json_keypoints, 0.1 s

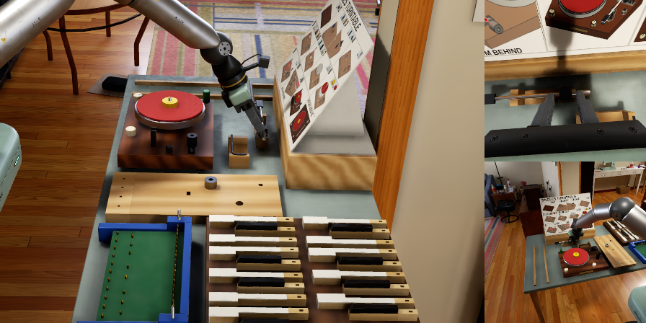R 681 334 823, 49 0 -87, 1 -100 1, 35. Base. Camera 542 -1275 1673, 5 86 -51, 100 -4 5
{"arm": {"points": [621.2, 333.9, 926.9, 680.1, 361.8, 822.4, 680.9, 306.3, 822.8]}, "base": [0.0, 0.0, 0.000]}

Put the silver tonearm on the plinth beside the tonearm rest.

{"arm": {"points": [621.1, 333.8, 924.9, 680.1, 361.8, 820.4, 680.9, 306.3, 820.8]}, "base": [0.0, 0.1, 0.000]}
